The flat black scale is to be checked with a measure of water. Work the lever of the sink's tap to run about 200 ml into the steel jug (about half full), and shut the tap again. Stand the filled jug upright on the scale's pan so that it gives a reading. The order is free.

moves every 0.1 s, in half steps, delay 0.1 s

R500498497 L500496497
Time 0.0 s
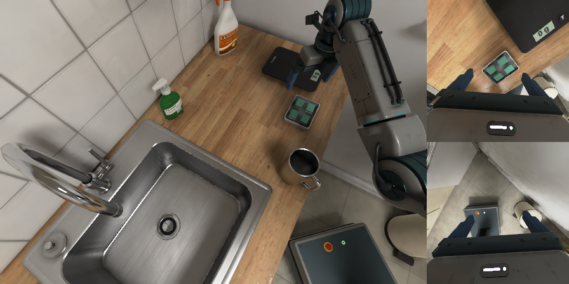C565 R701649326500600500597500524110e721625243 L569624358500600500597500524110e590593273

L499494488503500500500
L498488474507498503500
L492480449514494505500
L489468424520492508500
L483462399527490510500
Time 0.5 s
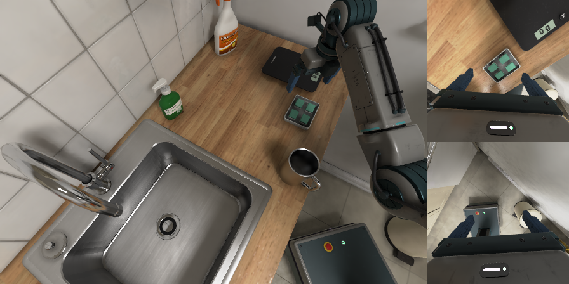C565 R701649326500600500597500524110e721625243 L569622354498600504597501525110e590596270

L482460380531488512500
L479462369535486514500
L480466364535486514500
L479472362538486515500
L478478360538486515500
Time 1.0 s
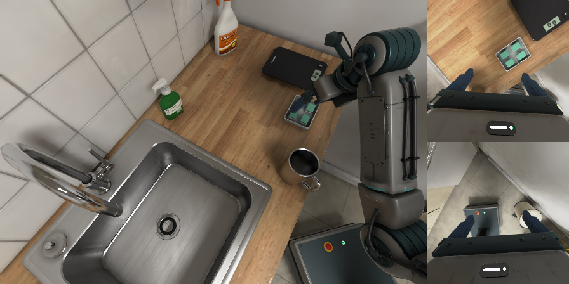C565 R701649326500600500597500524110e721625243 L565616333490597524594502533110e588613247

L477484359538486515500
L478490358538486515500
L480496364535486514500
L482500372534486513500
L487502393527490510500
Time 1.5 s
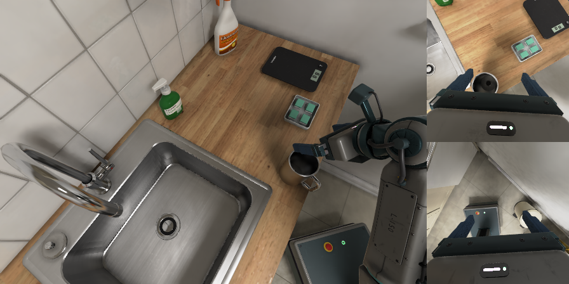C565 R701649326500600500597500524110e721625243 L560613303475584548590502544110e578621209

L493502419522492506500
L497500448514496505500
hold
hold
hold
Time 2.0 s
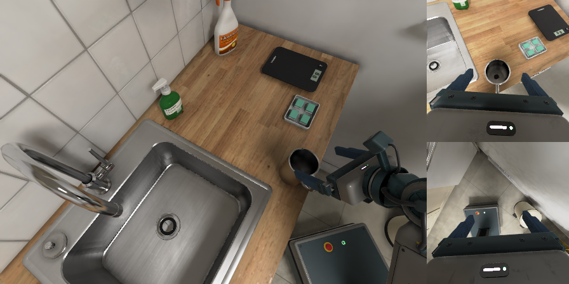C565 R701649326500600500597500524110e721625243 L558614290469577556588500548110e569617182

hold
hold
hold
hold
R502498499 L502498496
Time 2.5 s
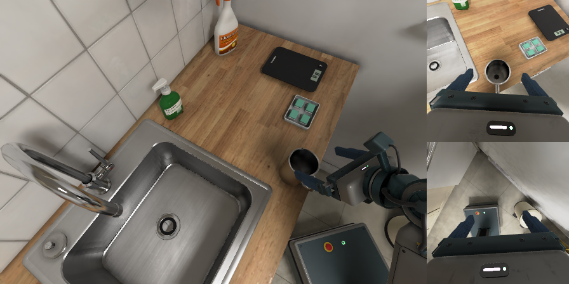C565 R701649326500600500597500524110e721625243 L558614290469577556588500548110e568617181

L502496496
hold
L502496496
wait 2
L502500499
L500510503
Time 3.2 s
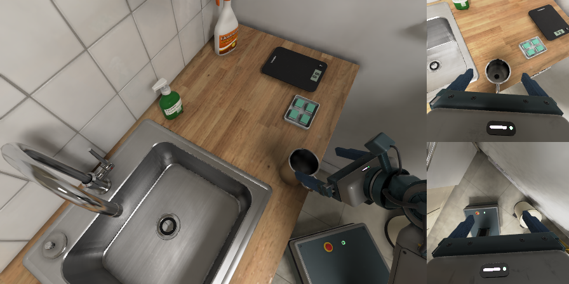C565 R701649326500600500597500524110e721625243 L559614290469577556588500548110e568616181

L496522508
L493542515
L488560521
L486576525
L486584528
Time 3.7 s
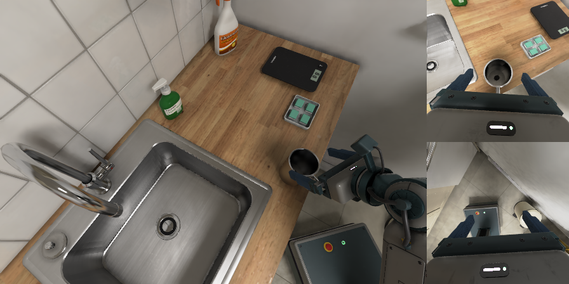C565 R701649326500600500597500524110e721625243 L557621292469577556588500548110e571617180

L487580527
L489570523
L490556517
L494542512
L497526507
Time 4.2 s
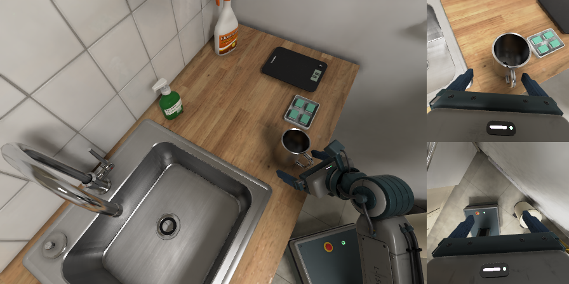C565 R701649326500600500597500524110e721625243 L554636297469577556588500548110e577620180

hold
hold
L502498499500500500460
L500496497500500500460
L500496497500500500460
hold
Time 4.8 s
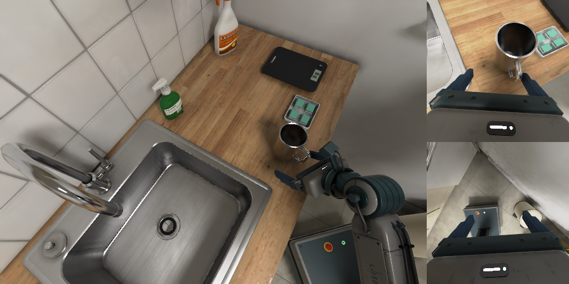C565 R701649326500600500597500524110e721625243 L554639298469577556588500548110e579620180

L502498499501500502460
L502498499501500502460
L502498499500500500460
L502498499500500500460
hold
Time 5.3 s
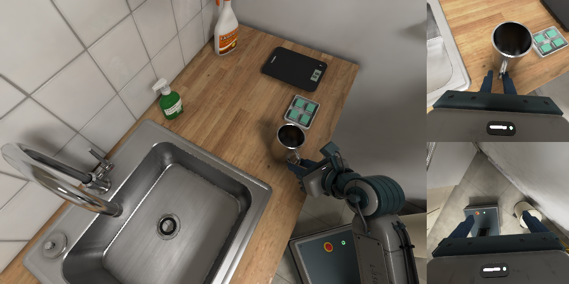C565 R701649326500600500597500524110e721625243 L554639298469577556588500548012e579620180

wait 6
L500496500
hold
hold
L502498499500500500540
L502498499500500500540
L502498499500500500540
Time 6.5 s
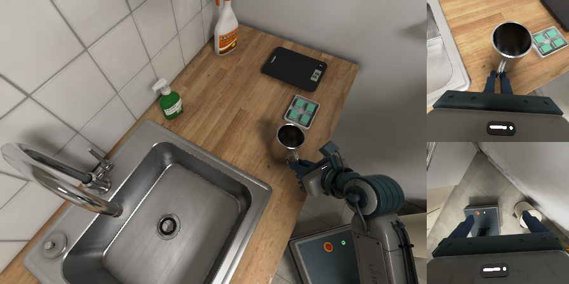C565 R701649326500600500597500524110e721625243 L554639298469577556588500548011e579620181

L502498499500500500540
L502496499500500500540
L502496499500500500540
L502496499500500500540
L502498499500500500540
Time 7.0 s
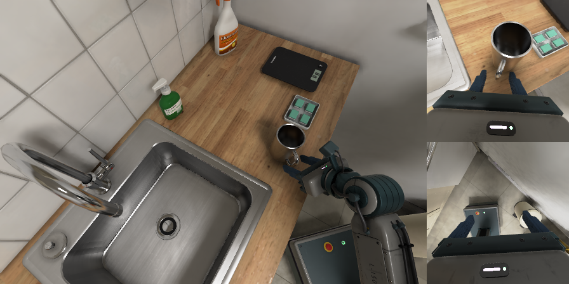C565 R701649326500600500597500524110e721625243 L554639298469577556588500548051e579620181

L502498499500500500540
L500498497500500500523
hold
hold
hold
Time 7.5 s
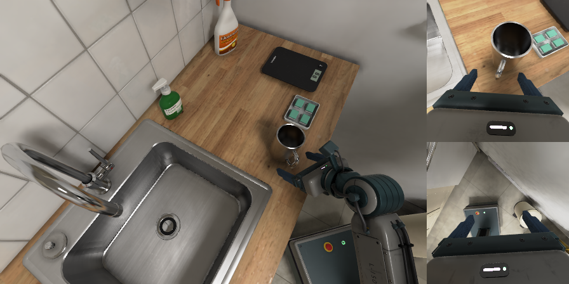C565 R701649326500600500597500524110e721625243 L554639298469577556588500548092e579620181

hold
L502494506
L502490520
L501486542
L496486560
L489490570
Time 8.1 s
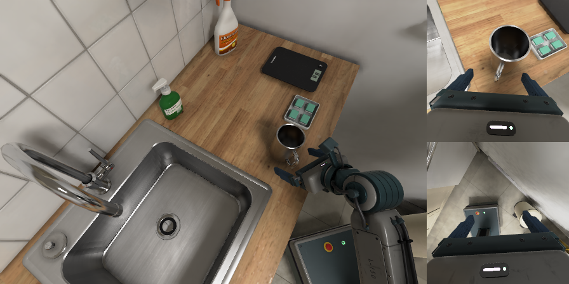C565 R701649326500600500597500524110e721625243 L554638301469577556588500548110e579621184

L480498571
L475504565
L475508555
L481506538
L488502521
